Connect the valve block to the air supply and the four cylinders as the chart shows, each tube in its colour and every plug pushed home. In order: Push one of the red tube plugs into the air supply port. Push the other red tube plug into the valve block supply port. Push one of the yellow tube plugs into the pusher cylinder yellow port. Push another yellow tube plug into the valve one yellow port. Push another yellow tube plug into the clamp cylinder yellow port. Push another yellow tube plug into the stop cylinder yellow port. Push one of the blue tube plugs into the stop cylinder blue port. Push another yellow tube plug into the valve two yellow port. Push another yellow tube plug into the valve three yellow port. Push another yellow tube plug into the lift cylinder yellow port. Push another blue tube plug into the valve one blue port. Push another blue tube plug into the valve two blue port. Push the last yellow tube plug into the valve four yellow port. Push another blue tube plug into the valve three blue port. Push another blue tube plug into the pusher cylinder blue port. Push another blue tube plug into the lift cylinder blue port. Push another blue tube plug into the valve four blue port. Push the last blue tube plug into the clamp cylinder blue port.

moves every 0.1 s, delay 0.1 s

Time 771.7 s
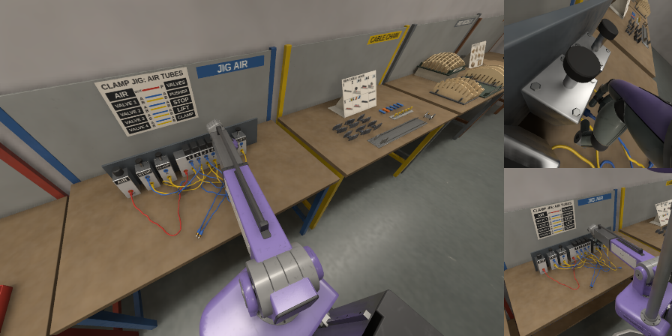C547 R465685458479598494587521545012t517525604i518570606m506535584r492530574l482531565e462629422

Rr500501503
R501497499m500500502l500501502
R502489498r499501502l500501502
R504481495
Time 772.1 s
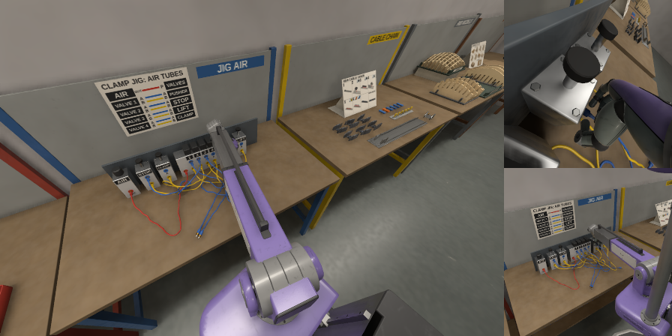C547 R465684458479598494587521545011t518526604i518569605m506536587r492531577l482532569e462628422

R511472489500503499500
R520469483500508499500
R534472483500516499500
R546479487501524500500
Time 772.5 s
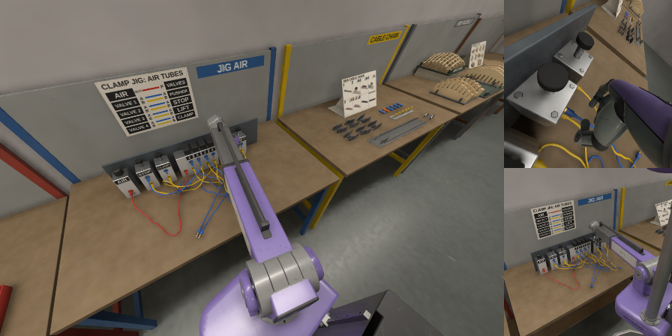C547 R472674453480598497591520537011t518526604i518569605m506536587r491532579l482532571e467619418

R553485491501529499500
R554488492500530499500
R554490493500530498500
R556494493500530498500
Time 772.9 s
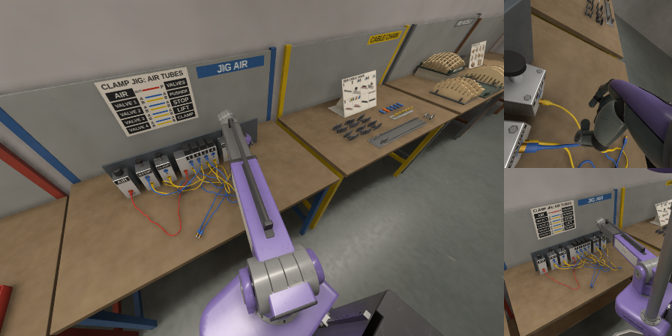C547 R491669451481598505598519501011t518526604i518569605m506536587r491532579l482532571e480615420

R556501493500530498500
R554508493500530498500
R548513494500527498500
R540514495499523498500
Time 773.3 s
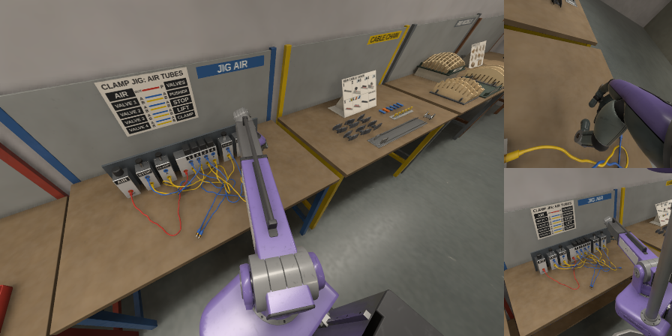C547 R511671449486598512592518465011t518526604i518569605m506536587r491532579l482532571e495617424

R532512496499518499500
R524508497500513499500
R514504498500507499500
hold
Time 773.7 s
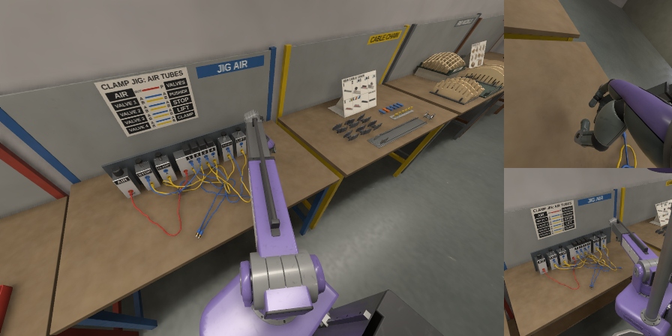C547 R521675448489598514584516449011t518526604i518569605m506536587r491532579l482532571e503621427

R501499499500501500500
hold
hold
B500502500
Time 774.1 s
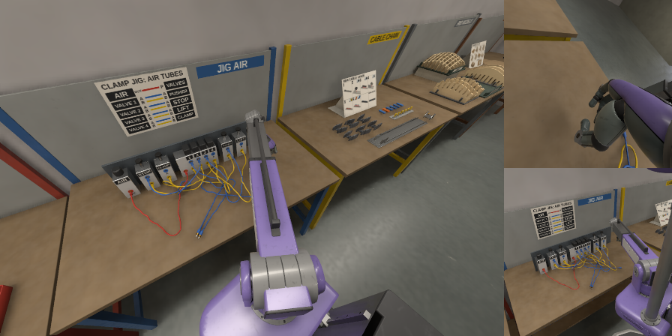C547 R521675447489598514584516448011t518526604i518569605m506536587r491532579l482532571e503621427

B502509500
R499499499 B504520500
B506531500
B507540500
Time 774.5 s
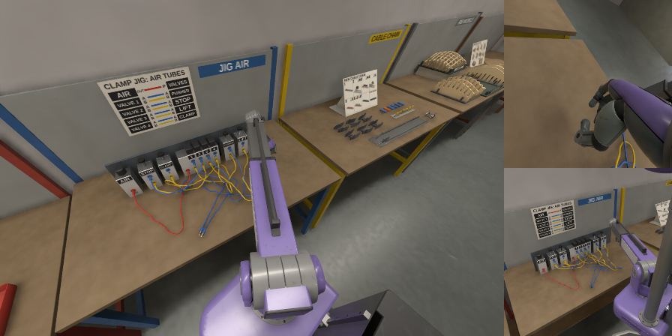C547 R514677442489598514584516448011t518526604i518569605m506536587r491532579l482532571e496623421

B509549499
B510557499
B512563500
B513567500
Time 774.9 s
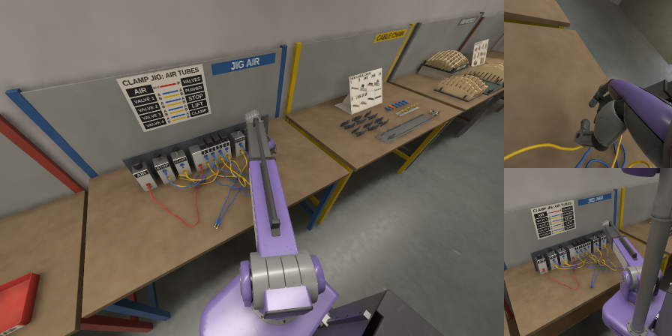C547 R520678442489598514584516448011t518526604i518569605m506536587r491532579l482532571e503624422

B513570500
B513571499
B513571499
B513568500
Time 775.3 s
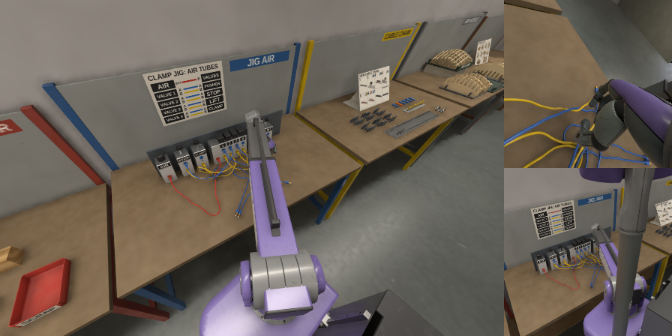C547 R515678441490598514583516447011t518526604i518569605m506536587r491532579l482532571e497624420

B512564500
B510557500
B509551500
B507541500
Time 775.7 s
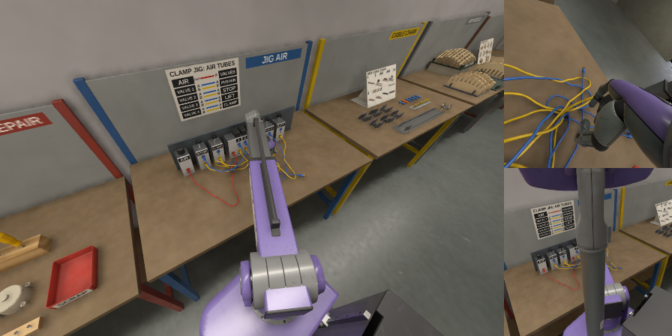C547 R516677439489598514584516448011t518526604i518569605m506536587r491532579l482532571e498623418

B506531499
B504521500
B502511500
hold
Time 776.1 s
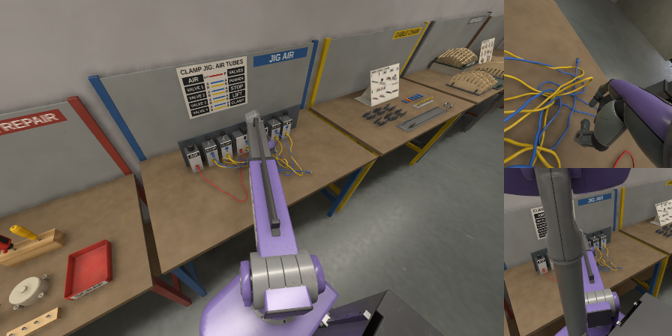C547 R519680442490598514583516447011t518526604i518569605m506536587r491532579l482532571e501626422

hold
hold
hold
R510503497500505500500
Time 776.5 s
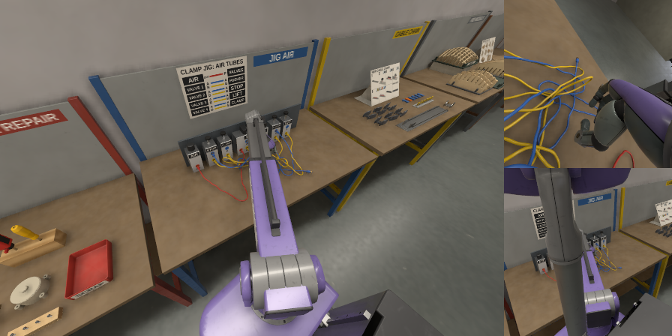C546 R523675447489598514584516448011t518526604i518569605m506536587r491532579l482532571e506620427

R521507494500511500500
R535512491500518499500
R543515489499523499500
R550519488499527499500
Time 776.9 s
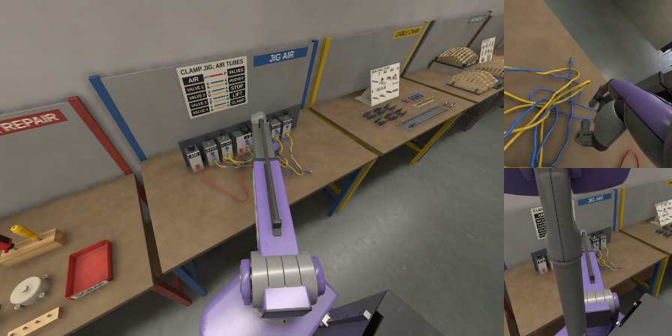C546 R534679445493599515572516433011t518526604i518569605m506536587r491532579l482532571e516624428

R554520487499529499500
R555520487499529499500
R554520487499529499500
R554520487499529499500
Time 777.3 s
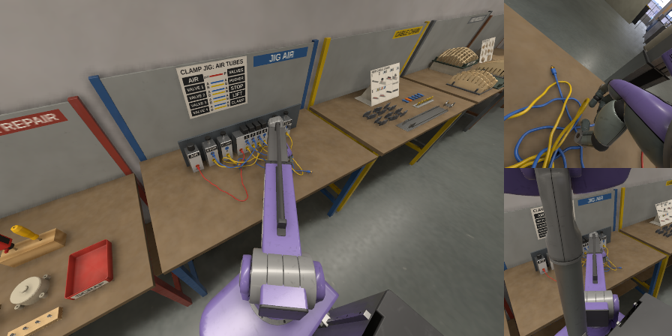C547 R550692435500599516541514410011t518526604i518569605m506536587r491532579l482532571e532636426

R553520487499528499500
R548518488499526500500
R540516490499522500500
R531511493499517500500
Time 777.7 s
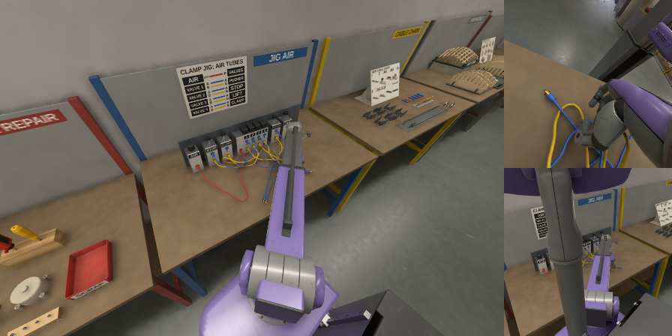C547 R568699431505599514509513401011t518526604i518569605m506536587r491532579l482532571e553643427

R522509495499512499500
R512504497500507499500
hold
hold
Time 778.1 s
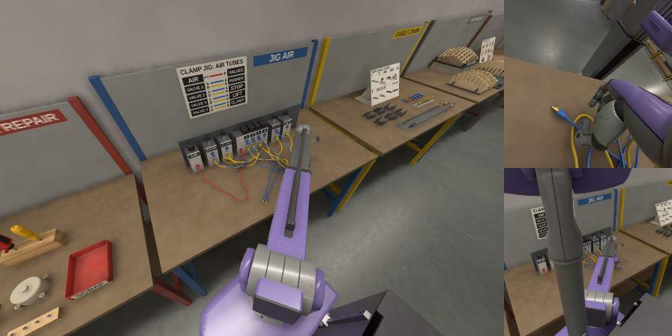C547 R575702429507599512497513401011t518526604i518569605m506536587r491532579l482532571e561645427

hold
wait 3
R498499500
hold
hold
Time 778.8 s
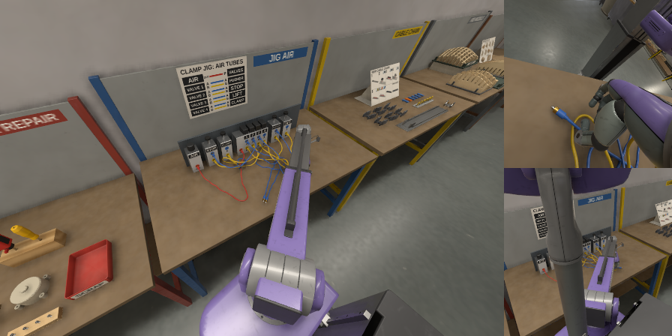C547 R574702430507599512497513401011t518526604i518569605m506536587r491532579l482532571e560645427

hold
R501500499
R505505501499501500500
R511510502498502500500
R516515505498503501500
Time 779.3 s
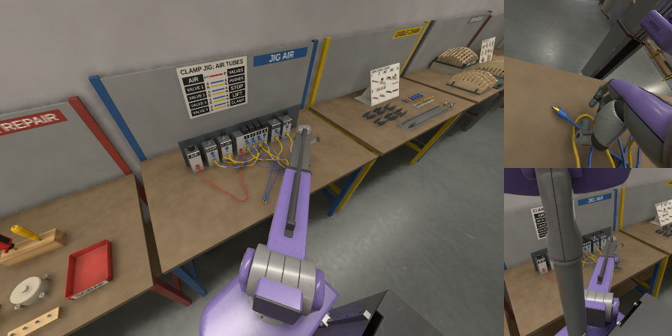C547 R576703430507599511496511401011t518526604i518569605m506536587r491532579l482532571e562647429

R518518505498504500500
R515519504498503500500
R511519502499502500500
R506515500
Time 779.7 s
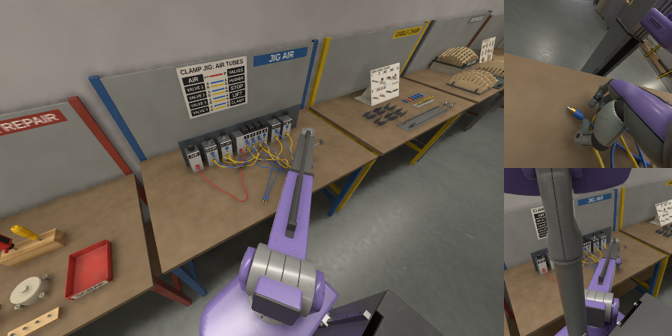C547 R582711432507599508492509401011t518526604i518569605m506536587r491532579l482532571e568654432

R503511499
R500506499
R499503499
Ri499501501
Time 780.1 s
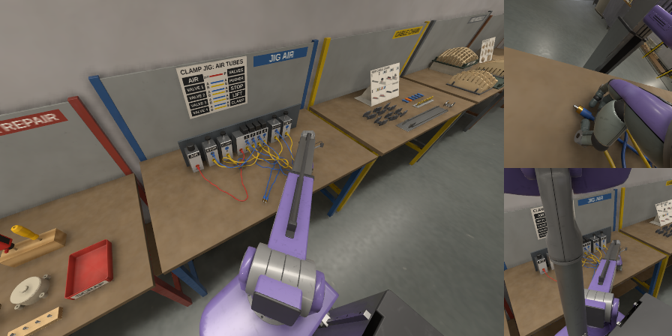C547 R583714432507599508492509401011t518526604i518568604m506536587r491532579l482532571e569657432

R500501500
Ri499502502
hold
Ri499502502
hold
R499501500i499502503
R500502500t500503500i500498501
R501503500t500505500i501496500
R501504500
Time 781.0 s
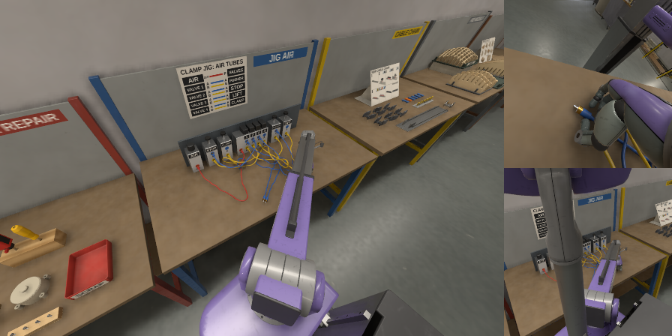C547 R588710437507599508493509401008t518529604i518567604m506536587r491532579l482532571e574653438

Ri501496500
Rt500502500i500497501
Rt500502500i500497501
Rt500502500i500497501
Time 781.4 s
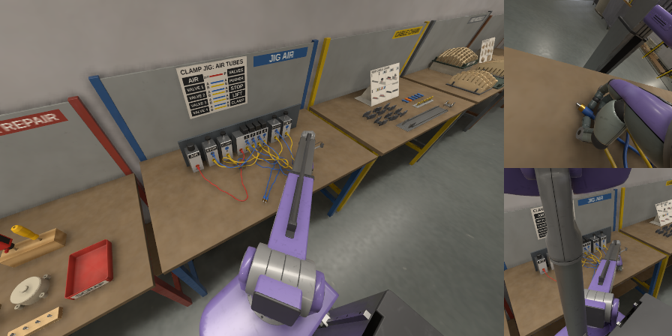C547 R588710437507599508493509401002t518532604i519561603m506536587r491532579l482532571e574653438

Rt500503500i500497501
Rt500501500i500499501
Rt500505497i500496499m500500498r500499498l501500499
Rt501511493i502491495m500498496r500499496l501499496
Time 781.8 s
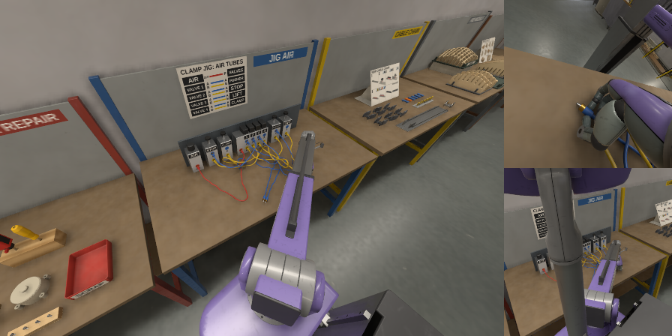C547 R588710437507599508493509401000t518533604i519559603m506536587r491531578l482532570e574653437

Rt502516490i503486491m500498496l502499496
Rt502514492i503487492m500498496r500499496l502499496
Rt502515492i502486491m500498496r500499496l502500496
Ri503486492m500498496r500499496l501500496
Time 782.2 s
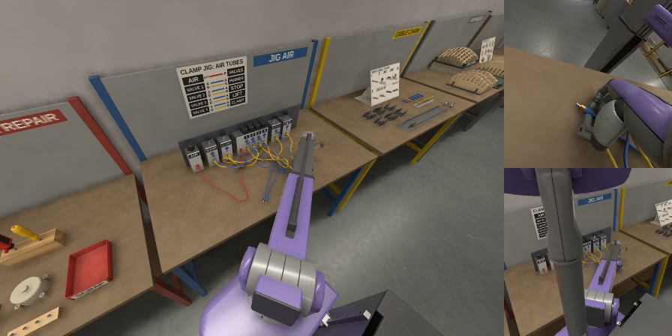C547 R583714432507599508492509401000t518536603i519558602m506534581r491530574l483531565e570657432

R500499500t502515492m500499496r500499496l501499496
R500495499m500499496r500499496l501499496
R499488499m501499496r500499496l501500496
R496478497500497499500i503485490m501499496r500499496
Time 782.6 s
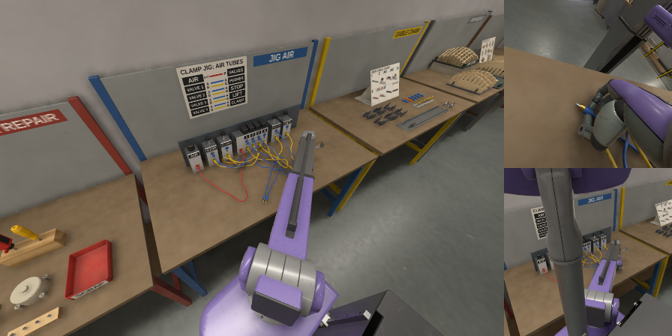C547 R583713432507599509492509401000t517536604i519559603m507532577r491529570l484530560e569656432

R491471494501492498500m500499496r500499496
R484470490502485497500r500500496l500500498
R478473488503479497500m500500497r500500496
R476477485503476496500
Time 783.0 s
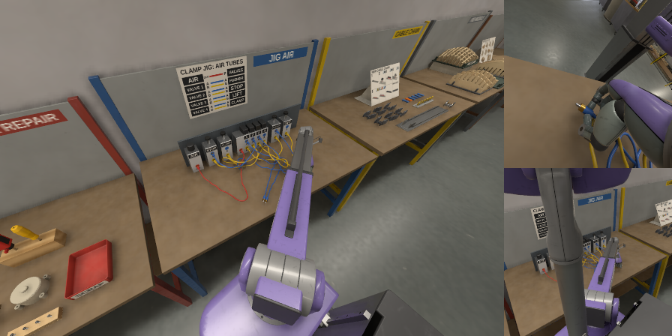C547 R578703429508599512509511401000t517536604i520559603m507531573r492528566l484531557e560647426

R475479485503474496500
R476480484504474496500t502517490i503484490m500501498r500501497
R475481484504475497500
R477482484504477497500
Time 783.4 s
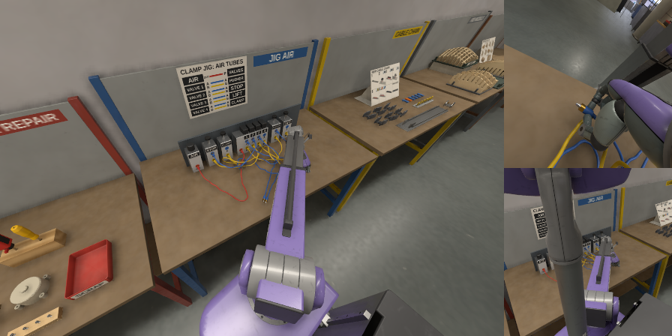C547 R569695424508598520541515410000t518536604i519558604m507532570r492529565l483531556e545640413

R478484486504478497500
R482486488504481498500
R486489490503486499500
R492493493502492500500
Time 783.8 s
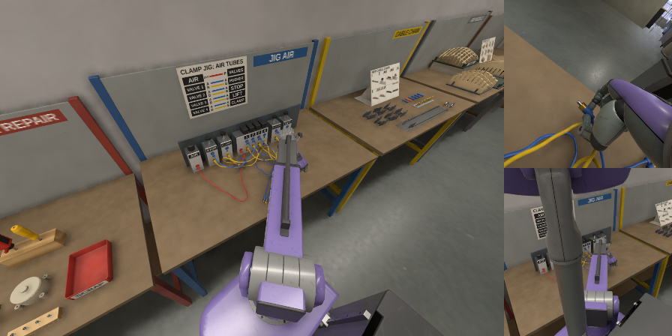C547 R562690420505597526563517424000t519536604i519558604m507532570r492529564l483531556e535635401

R496496497501496500500
hold
R500499499
hold
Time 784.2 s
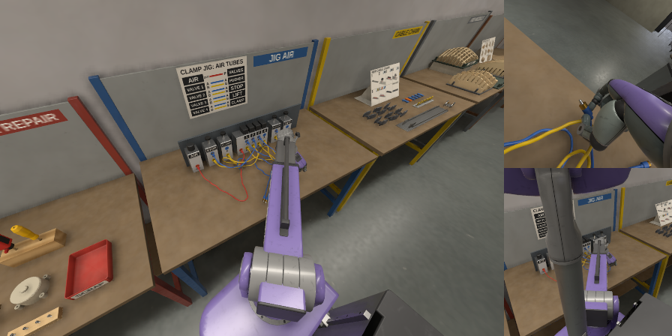C547 R561689419504596527565518426000t519535605i519558604m507532570r492529564l483531556e534635399

hold
hold
hold
hold
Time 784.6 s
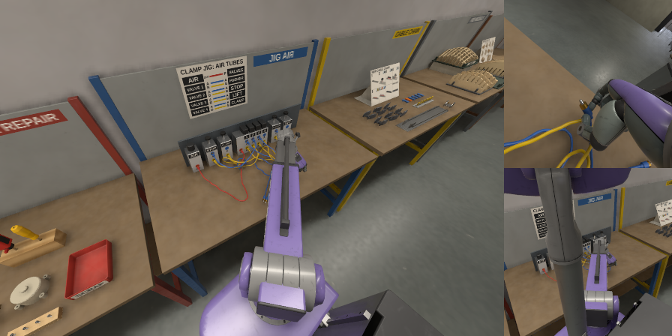C547 R561689419504596527565518426000t519535605i519558604m507532570r492529564l483531556e534635399

hold
B499495500
B497485500
B495472500
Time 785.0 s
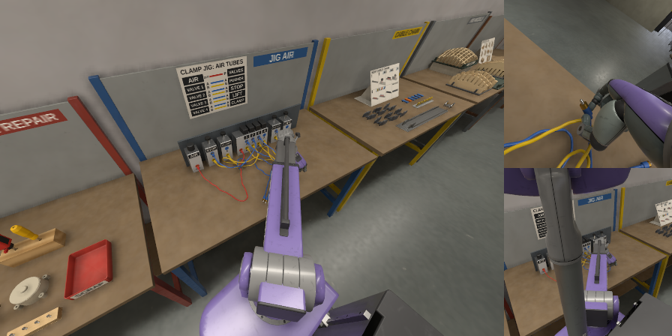C546 R567684425504596527566518427000t519535605i519558604m507532570r492529564l483531556e541629406

Rt499518488 B493461500
B491452500
B489445500
B488438500
